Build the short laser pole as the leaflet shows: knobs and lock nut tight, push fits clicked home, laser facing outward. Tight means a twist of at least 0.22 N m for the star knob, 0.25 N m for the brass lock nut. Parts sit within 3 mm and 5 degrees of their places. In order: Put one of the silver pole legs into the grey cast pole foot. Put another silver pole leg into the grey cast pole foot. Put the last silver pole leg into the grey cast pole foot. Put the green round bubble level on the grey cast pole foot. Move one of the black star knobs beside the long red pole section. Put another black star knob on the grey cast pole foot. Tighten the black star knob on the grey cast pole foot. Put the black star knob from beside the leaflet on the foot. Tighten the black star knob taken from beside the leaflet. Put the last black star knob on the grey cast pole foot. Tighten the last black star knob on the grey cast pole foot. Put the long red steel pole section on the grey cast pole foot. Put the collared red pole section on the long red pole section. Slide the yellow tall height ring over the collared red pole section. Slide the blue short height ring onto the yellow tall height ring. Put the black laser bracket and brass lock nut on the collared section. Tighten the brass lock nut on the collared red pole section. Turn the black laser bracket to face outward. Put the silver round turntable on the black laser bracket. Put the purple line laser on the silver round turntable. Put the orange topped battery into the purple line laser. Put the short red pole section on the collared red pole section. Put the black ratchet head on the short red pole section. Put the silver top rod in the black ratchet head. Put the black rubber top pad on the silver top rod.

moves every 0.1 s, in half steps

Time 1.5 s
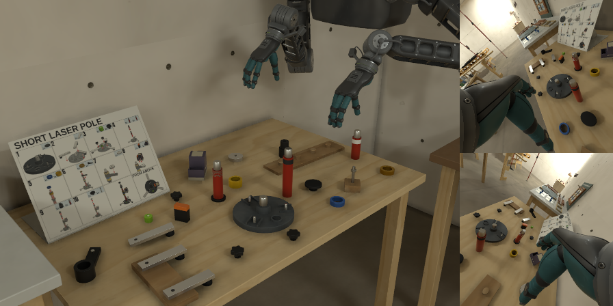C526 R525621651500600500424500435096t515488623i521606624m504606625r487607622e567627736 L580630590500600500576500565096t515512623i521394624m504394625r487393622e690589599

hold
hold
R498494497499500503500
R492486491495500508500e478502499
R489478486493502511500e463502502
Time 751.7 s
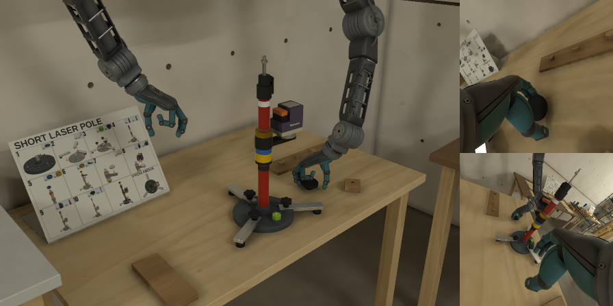C526 R452627562500600500600500501057t515511624i524582625m507583625r490540566e413498524 L562695608500600500591500459066t515494624i524413625m507413625r490460566e601574641

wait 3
L499498498
L497496499
hold
hold
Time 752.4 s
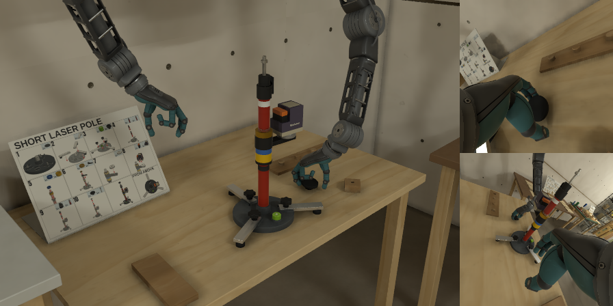C526 R452627562500600500600500501057t515511624i524582625m507583625r490540566e413498524 L562695608500600500591500459066t515494624i524413625m507413625r490460566e601574641

hold
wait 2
L500506500t500504500i500496500m500495500
L498510501
L494506501
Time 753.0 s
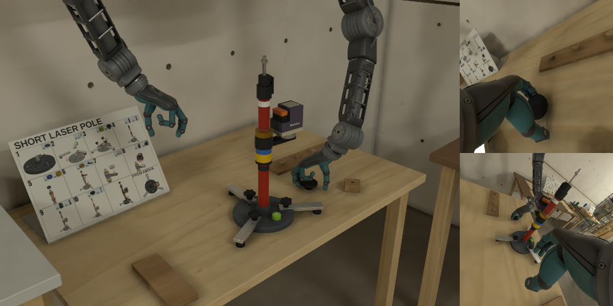C526 R452627562500600500600500501057t515511624i524582625m507583625r490540566e413498524 L562696608500600500591500459073t515497624i524409625m507409625r490460566e600574640

L490502504
L489500505
L487498506
L492494505
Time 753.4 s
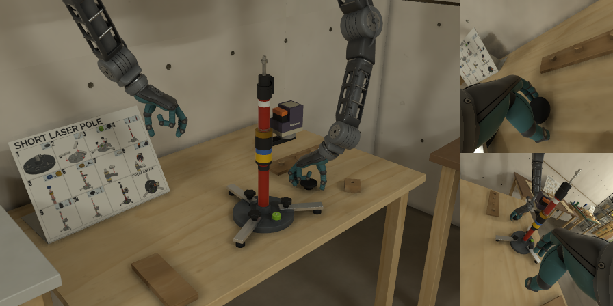C526 R452627562500600500600500501057t515511624i524582625m507583625r490540566e413498524 L559696609500600500591500459074t515498624i524409625m507408625r490460566e599574641

L498490504e514494500
L501492502e512494497
L502496499e504498500
Le500502500
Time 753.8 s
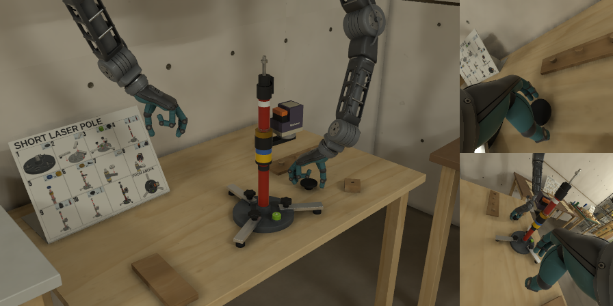C526 R452627562500600500600500501057t515511624i524582625m507583625r490540566e413498524 L559695610500600500591500459074t515498624i524409625m507408625r490460566e601573641

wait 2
Lt500494500i500506500m500505500
hold
Lt500494500i500506500m500505500
Lt500495500i500505500m500505500
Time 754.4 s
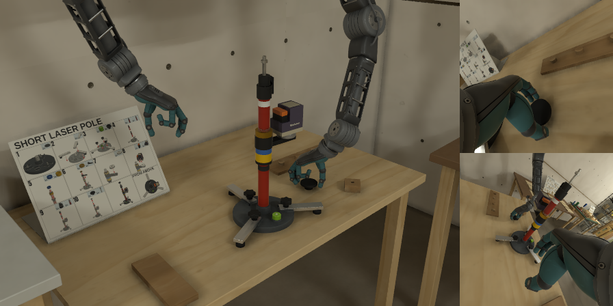C526 R452627562500600500600500501057t515511624i524582625m507583625r490540566e413498524 L559695610500600500591500459063t515492624i524415625m507413625r490460566e601573641

Lt500495500i500505500m500505500
Lt500495500i500505500m500505500
Lt500496500i500505500m500505500
Lt500501500i500505500m500505500
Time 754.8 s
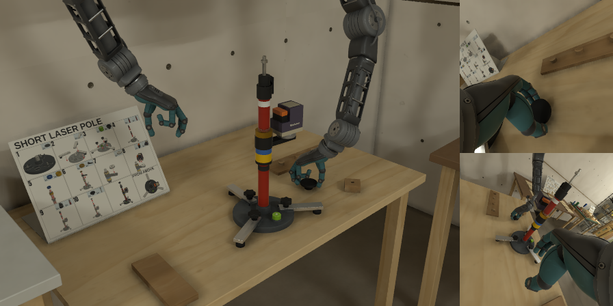C526 R452627562500600500600500501057t515511624i524582625m507583625r490540566e413498524 L559695610500600500591500459053t515487624i524420625m507419625r490460566e601573641

Li500499500m500505500
Li500499500m500505500
Lm500505500
Lt500494500i499503500m500501500
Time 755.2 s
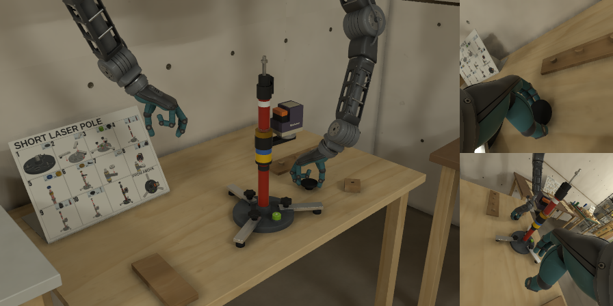C526 R452627562500600500600500501057t515511624i524582625m507583625r490540566e413498524 L559695610500600500591500459053t515490624i524420625m507424625r490460566e601573641

Lt501487499i499506499m500503499r500500497
Lt501483498i499508499m499505498
Lr500500497
Lt501485498i500508499m500508498r500500497
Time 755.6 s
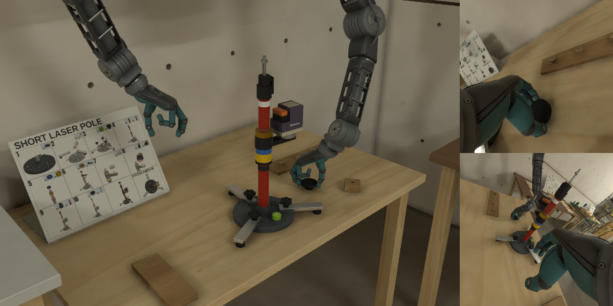C526 R452627562500600500600500501057t515511624i524582625m507583625r490540566e413498524 L559695610500600500591500459049t515487624i523422625m506424625r490460562e601573641

hold
Lt500485498r500500497
L500496500
L500492500r500499497
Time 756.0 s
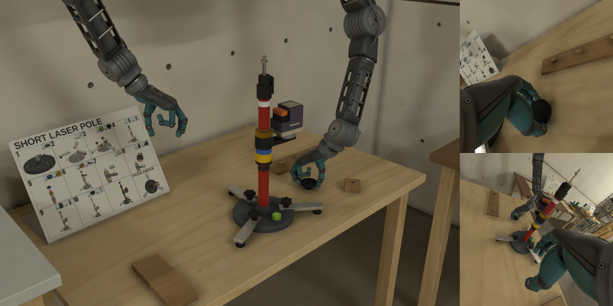C526 R452627562500600500600500501057t515511624i524582625m507583625r490540566e413498524 L559694610500600500591500459049t515487624i524422625m507424625r490460559e602573642

L500490500
L499486498
L500486500t501485498i499508499r500499498
L501488502
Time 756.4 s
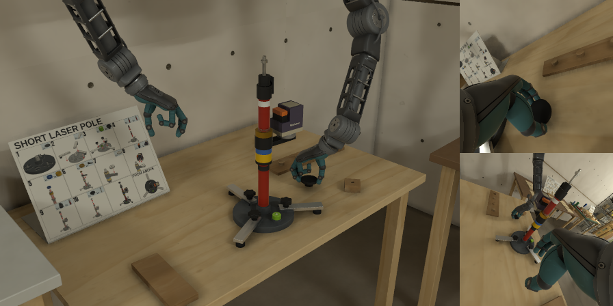C526 R452627562500600500600500501057t515511624i524582625m507583625r490540566e413498524 L559691610500600500591500459049t515487624i524422625m507424625r490458556e604572643

L498494501
hold
hold
L500490500
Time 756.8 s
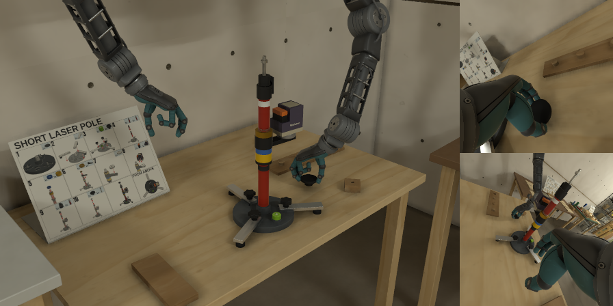C526 R452627562500600500600500501057t515511624i524582625m507583625r490540566e413498524 L559691609500600500591500459049t515487624i524422625m507424625r490458556e605572643

L500480500
L503474501
L500468500501502502500
L500466500
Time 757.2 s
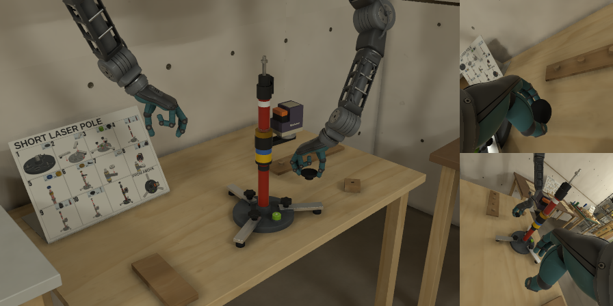C526 R452627562500600500600500501057t515511624i524582625m507583625r490540566e413498524 L559684609500600500591500458049t515487624i524422625m507424625r490458556e610570645

L499466498
L500466500
L499466498
L498466497
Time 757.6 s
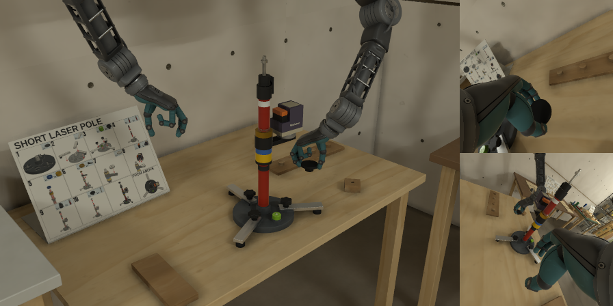C526 R452627562500600500600500501057t515511624i524582625m507583625r490540566e413498524 L559677609500600501591500458049t515487624i524422625m507424625r490458556e615567648

L499466498
L499472498
L499480498e516490499
L499490498t502485498r500499500
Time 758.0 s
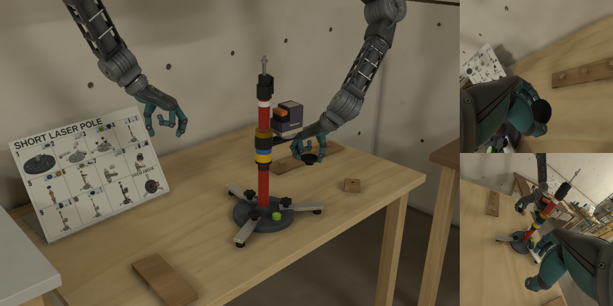C526 R452627562500600500600500501057t515511624i524582625m507583625r490540566e413498524 L558671609500600500591500458049t515487624i524422625m507424625r490458556e619565649

hold
hold
hold
hold
L500484500
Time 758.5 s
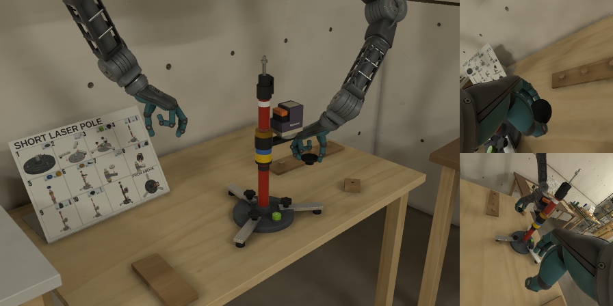C526 R452627562500600500600500501057t515511624i524582625m507583625r490540566e413498524 L558671609500600501591501458049t515487624i524422625m507424625r490457556e619565649

L497464499
L499444498
L498430497
L498426497
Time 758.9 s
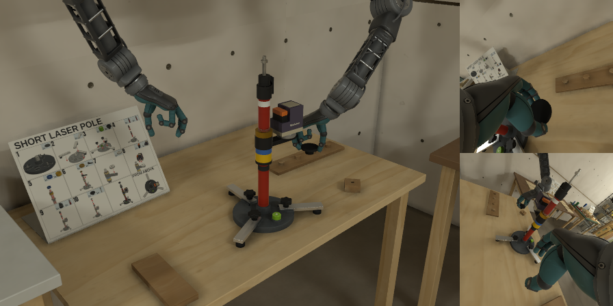C526 R452627562500600500600500501057t515511624i524582625m507583625r490540566e413498524 L558660609500600500591501458049t515487624i524422625m507424625r490457556e624561651

L498428497
L497428495500500500500
L497426492
L499426494
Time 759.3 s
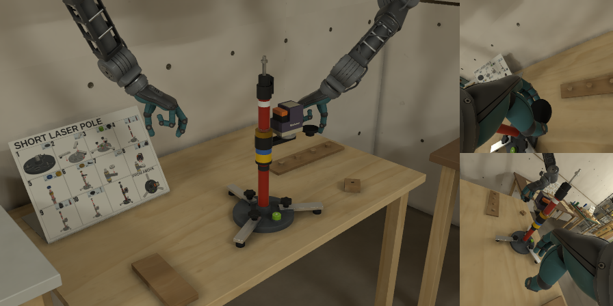C526 R452627562500600500600500501057t515511624i524582625m507583625r490540566e413498524 L557644607500600500591500458049t515487624i524422625m507424625r490457556e630556654

L499426494
L498426497e523474500
L498426497
L498426497
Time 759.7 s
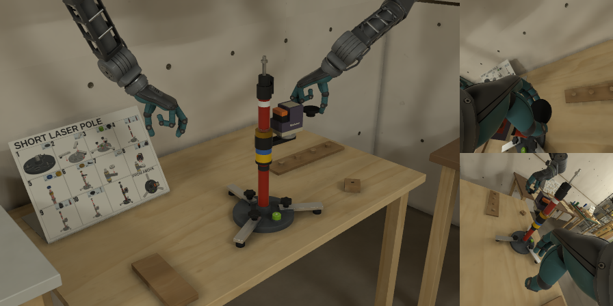C526 R452627562500600500600500501057t515511624i524582625m507583625r490540566e413498524 L557627606500600500591500458049t515487624i524422625m507424625r490457556e635550654

L499426498
L499426494
L496424490
L493424485
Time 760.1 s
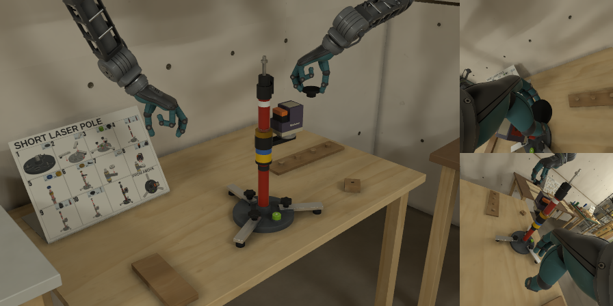C526 R452627562500600500600500501057t515511624i524582625m507583625r490540566e413498524 L557611605500600500591500458048t515486624i524423625m507424625r490457556e638546654

L487428482
L481434477
L478438472
L475438468
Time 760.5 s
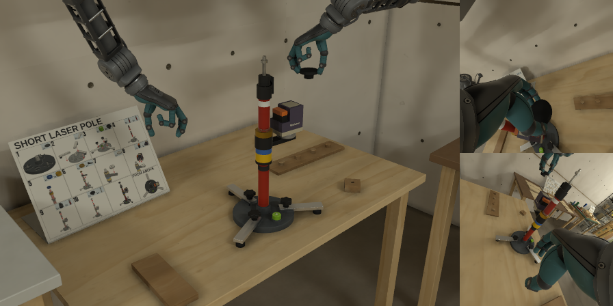C526 R452627562500600500600500501057t515511624i524582625m507583625r490540566e413498524 L553596600500600500591500458048t516486624i524423625m507424625r490457556e639544647

L474438466
L475436468e496488444
L477434470
L477436470
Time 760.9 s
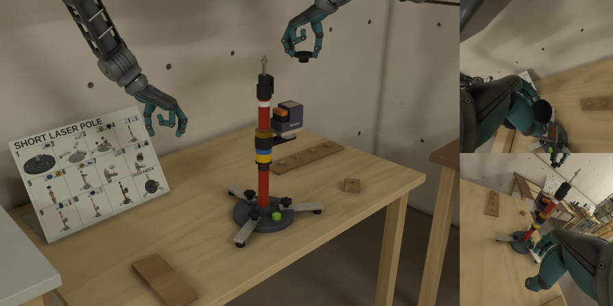C526 R452627562500600500600500501057t515511624i524582625m507583625r490540566e413498524 L548581593500600500591500458048t516486624i524423625m507424625r490457556e638542634

L474438469
L471440464t500485498i498508499
L467444462
L457454461
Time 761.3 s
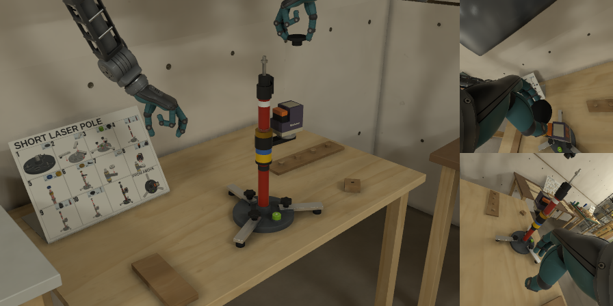C526 R452627562500600500600500501057t515511624i524582625m507583625r490540566e413498524 L541568586500600500591500458048t515486624i523423625m506424625r490457556e634540621

L450462461
L447468457
L446472456
L443482458
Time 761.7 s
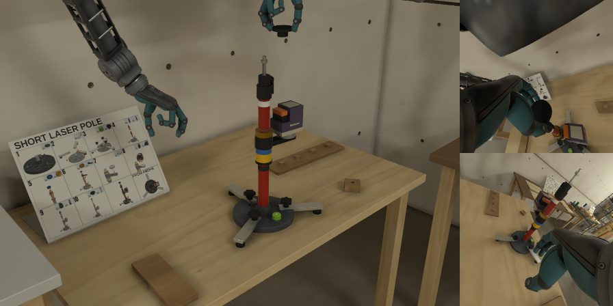C526 R452627562500600500600500501057t515511624i524582625m507583625r490540566e413498524 L530561577500600501591500458048t515486624i523423625m506424625r490457556e624538606

L444492459
L454500467
L469502477
L484502489
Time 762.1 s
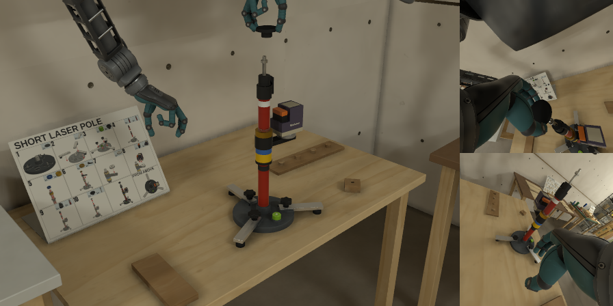C526 R452627562500600500600500501057t515511624i524582625m507583625r490540566e413498524 L520560569500600501591500458048t515486624i523423625m506424625r490457556e615537597

hold
hold
hold
hold
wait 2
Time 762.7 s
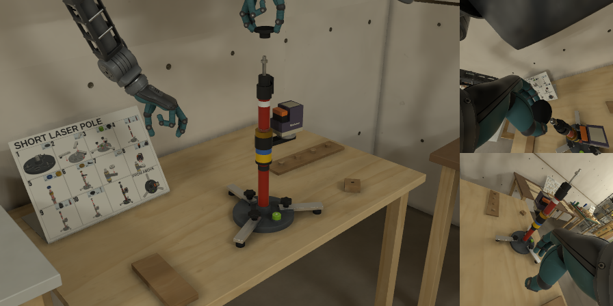C526 R452627562500600500600500501057t515511624i524582625m507583625r490540566e413498524 L519560569500600500591500458048t515486624i523423625m506424625r490457556e615537597

L500510500498500501500
L500520500499500503500
L501528502500500504500t499486498
L501530502
